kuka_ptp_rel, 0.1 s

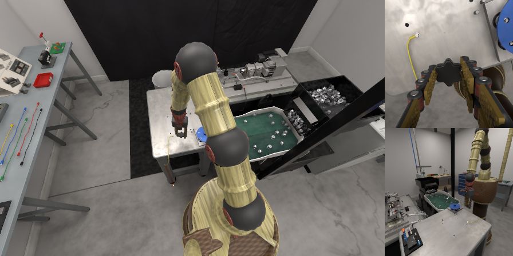R joints -8 43 4 113 1 20 -151, 556 75 129, 0 1 -100, -38 -92 -1, 38. Torso joints 411. Base. Camera 46 171 1038, 50 -17 -85, -32 -95 0

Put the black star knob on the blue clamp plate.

PTP_REL {A1 2.47, A2 -0.54, A3 0.44, A4 0.56, A5 -0.10, A6 -0.38, A7 -0.92}
GRIP(0.5)
